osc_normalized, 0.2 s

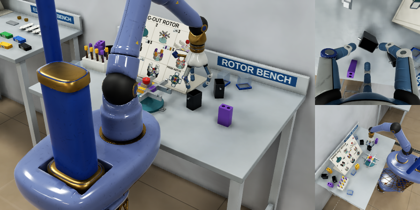R 512 -23 122, 1 1 -100, 97 -25 0, 62, tips 0 -39 146, 34 19 147, -34 19 146. Base. Camera -790 -745 943, 69 49 -53, 57 -82 -1

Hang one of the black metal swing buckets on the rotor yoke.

[-0.005, 0.005, -0.045, -0.006, -0.002, 0.007, 0.12, 0.000, 0.000, 0.000, 0.000, 0.000, 0.000, 0.000, 0.000, 0.000, 0.000, 0.000, 0.000]
